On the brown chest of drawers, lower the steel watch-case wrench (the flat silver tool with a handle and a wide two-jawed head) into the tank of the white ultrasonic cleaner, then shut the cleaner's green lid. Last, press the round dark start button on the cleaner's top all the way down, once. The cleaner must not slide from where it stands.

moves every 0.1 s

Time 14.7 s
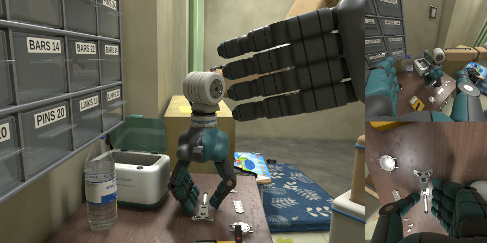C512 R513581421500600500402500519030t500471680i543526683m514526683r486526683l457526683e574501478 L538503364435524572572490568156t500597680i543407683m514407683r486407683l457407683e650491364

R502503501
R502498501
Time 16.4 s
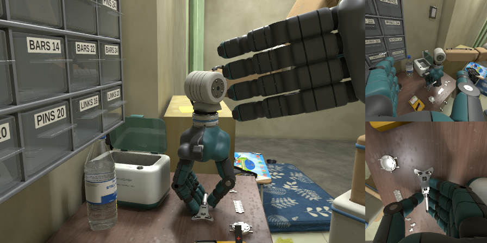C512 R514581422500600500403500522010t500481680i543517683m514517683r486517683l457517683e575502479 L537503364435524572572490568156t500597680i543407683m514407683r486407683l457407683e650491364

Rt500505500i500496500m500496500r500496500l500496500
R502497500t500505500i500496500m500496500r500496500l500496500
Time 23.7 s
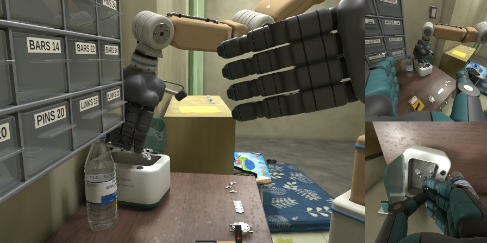C512 R465546432470595511492509401000t500490679i543512683m514512683r486511683l457511683e552480476 L537503365435524572572490568156t500597680i543407683m514407683r486407683l457407683e650492364

R503501505
R503502505
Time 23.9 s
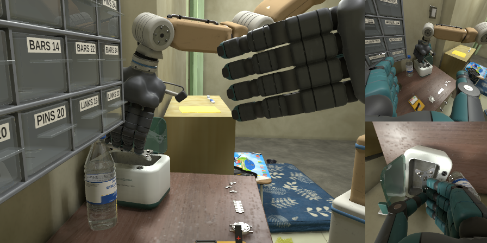C512 R465547433470595511492509401000t500490679i543512683m514512683r486511683l457511683e552480476 L537503365435524572572490568156t500597680i543407683m514407683r486407683l457407683e650492364

R503502504
R503502504500499501500
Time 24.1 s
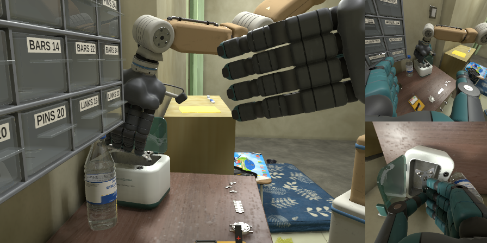C512 R465548433470595511492509401000t500490679i543512683m514512683r486511683l457511683e552481477 L537503365435525572572490568156t500597680i543407683m514407683r486407683l457407683e650492364

R503502503
R504503503
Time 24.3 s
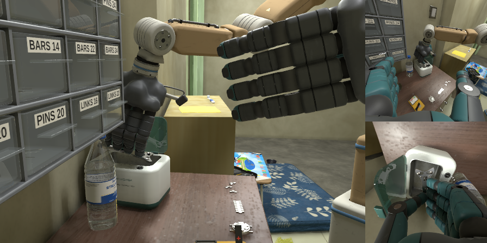C512 R465549434469595511492509401000t500490679i543512683m514512683r486511683l457511683e553482477 L537503365435525572572490568156t500597680i543407683m514407683r486407683l457407683e650492364

R504502503
R504502503
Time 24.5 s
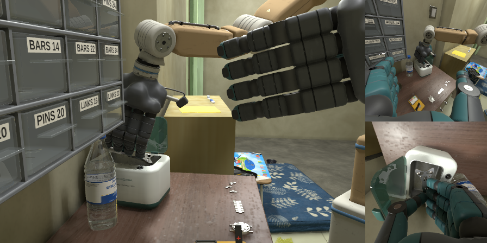C512 R465551434469595511492509401000t500490679i543512683m514512683r486511683l457511683e553483478 L537503365435524572572490568156t500597680i543407683m514407683r486407683l457407683e650492364

R504502502
R504503503
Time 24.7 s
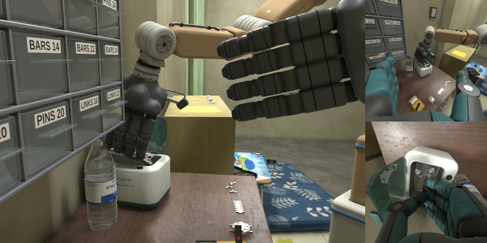C512 R465552435469595511492509401000t500490679i543512683m514512683r486511683l457511683e553483478 L537503365435524572572490568156t500597680i543407683m514407683r486407683l457407683e650492364

R504503503
R503502502
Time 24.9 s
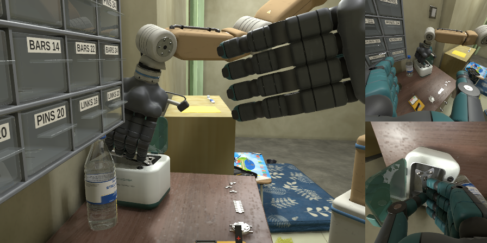C512 R466553435469595511492509401000t500490679i543512683m514512683r486511683l457511683e554484478 L537503365435524572572490568156t500597680i543407683m514407683r486407683l457407683e650492364

R503502502
R503502502
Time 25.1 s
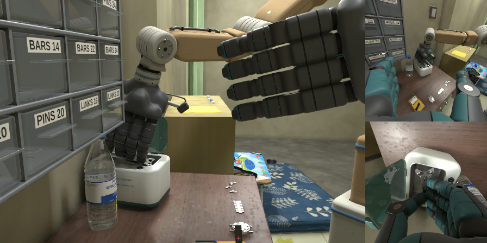C512 R466554435469595511492509401000t500490679i543512683m514512683r486511683l457511683e554484478 L537503365435524572572490568156t500597680i543407683m514407683r486407683l457407683e650492364

R504503502
R504502502
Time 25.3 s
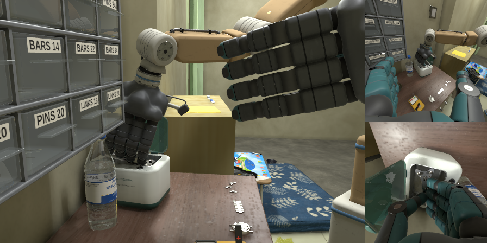C512 R466555436469595511492509401000t500490679i543512683m514512683r486511683l457511683e554484478 L537503365435525572572490568156t500597680i543407683m514407683r486407683l457407683e650492364

R503502502
R503502501
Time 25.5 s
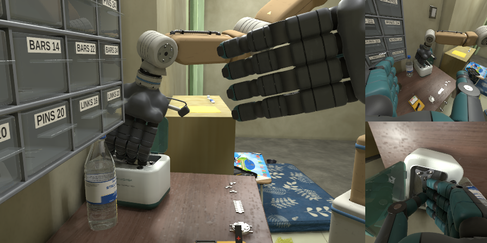C512 R466556436469595511492509401000t500490679i543512683m514512683r486511683l457511683e554484478 L537503365435524572572490568156t500597680i543407683m514407683r486407683l457407683e650492364

R503503501
R503503501
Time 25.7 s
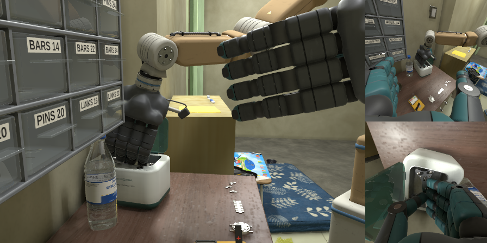C512 R466558436469595511492509401000t500490679i543512683m514512683r486511683l457511683e554484478 L537503365435525572572490568156t500597680i543407683m514407683r486407683l457407683e650492364

R503502501
hold
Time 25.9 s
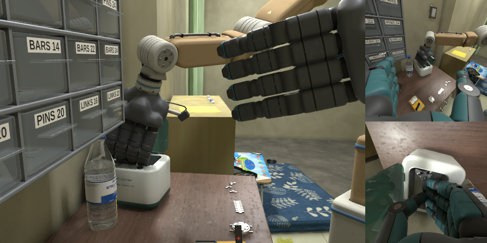C512 R466559436469595511492509401000t500490679i543512683m514512683r486511683l457511683e554484478 L537503365435525572572490568156t500597680i543407683m514407683r486407683l457407683e650492364

hold
hold
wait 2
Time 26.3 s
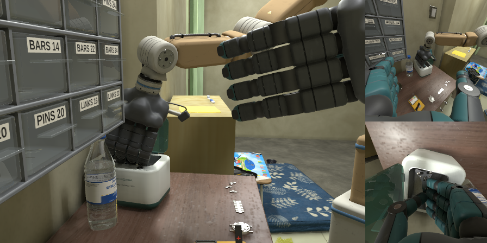C512 R466559436469595511492509401000t500490679i543512683m514512683r486511683l457511683e554484478 L537503365435524572572490568156t500597680i543407683m514407683r486407683l457407683e650492364

R504496501
hold
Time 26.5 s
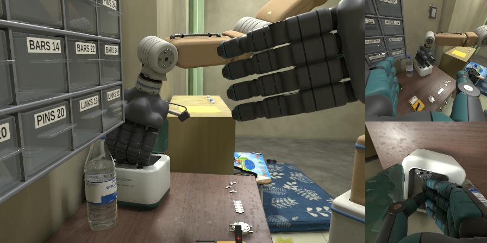C512 R466559436469595511492509401000t500490679i543512683m514512683r486511683l457511683e554484478 L537503365435524572572490568156t500597680i543407683m514407683r486407683l457407683e650492364

R504497501
hold
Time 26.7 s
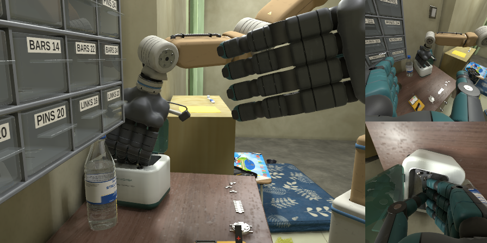C512 R467559436469595511492509401000t500490679i543512683m514512683r486511683l457511683e555484478 L537503365435524572572490568156t500597680i543407683m514407683r486407683l457407683e650492364

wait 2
Rt500516492i500493497m500493497r500493497l500493497
Rt500503498i500498499m500498499r500498499l500498499
Rt500494501i500502500m500502500r500502500l500502500
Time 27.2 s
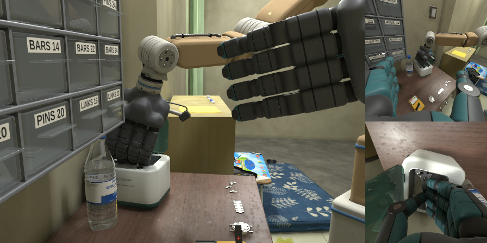C512 R467559436469595511492509401000t500490679i543512683m514512683r486511683l457511683e555485478 L537503365435524572572490568156t500597680i543407683m514407683r486407683l457407683e650492364

Rt500493501
Rt500492501i500503500m500503500l500503500
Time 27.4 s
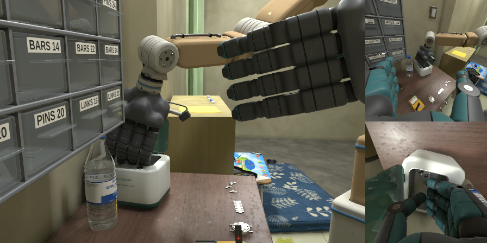C512 R467559436469595511492509401001t500486680i543513683m514513683r486513683l457513683e555485478 L537503365435524572572490568156t500597680i543407683m514407683r486407683l457407683e650492364

Rt500495501i500501500l500501500
Rt500498500m500501500
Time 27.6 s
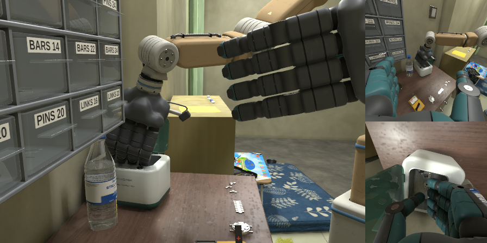C512 R467559436469595511492509401005t500483680i543514683m514514683r486514683l457514683e555485478 L537503365435524572572490568156t500597680i543407683m514407683r486407683l457407683e650492364

hold
hold
R503486501
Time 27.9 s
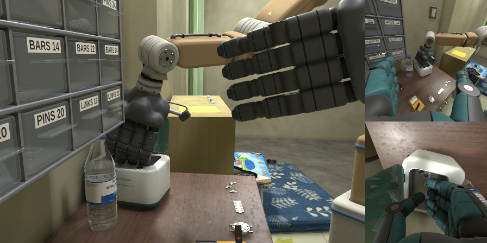C512 R467559436469595511492509401005t500483680i543514683m514514683r486514683l457514683e555485478 L537503365435524572572490568156t500597680i543407683m514407683r486407683l457407683e650492364

R503475501
R504470501499501500500
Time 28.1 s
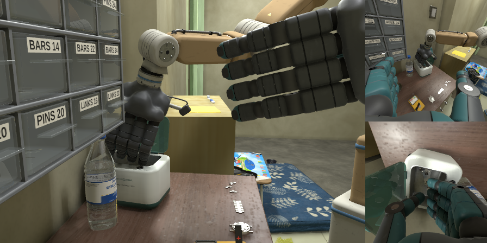C512 R467554436469594511492509401005t500483680i543514683m514514683r486514683l457514683e555486480 L537503365435524572572490568156t500597680i543407683m514407683r486407683l457407683e650492364

R506470501498503499500
R511465501497505499500
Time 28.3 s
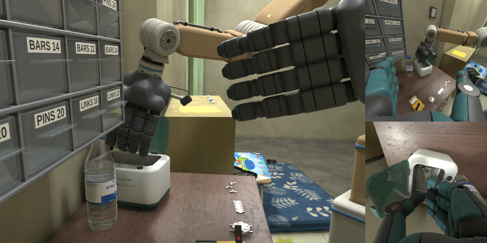C512 R468548436470595510491507401005t500483680i543514683m514514683r486514683l457514683e555486481 L537503365435524572572490568156t500597680i543407683m514407683r486407683l457407683e650492364

R518462502496508499500
R522461502495510499500
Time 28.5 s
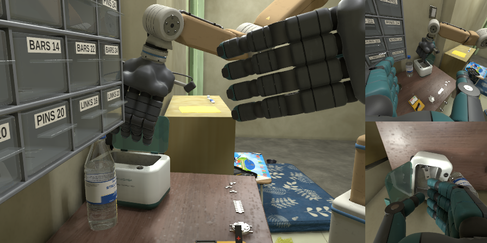C512 R471540436470595508486504401005t500483680i543514683m514514683r486514683l457514683e555488484 L537503365435524572572490568156t500597680i543407683m514407683r486407683l457407683e650491364

R522462502494510499500
R518469502495508499500
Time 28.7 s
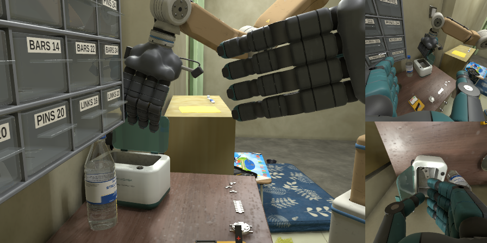C512 R476532436471596505478499402005t500483680i543514683m514514683r486514683l457514683e556490487 L537503365435524572573490568156t500597680i543407683m514407683r486407683l457407683e650491364

R513478501497506498500
R507488500
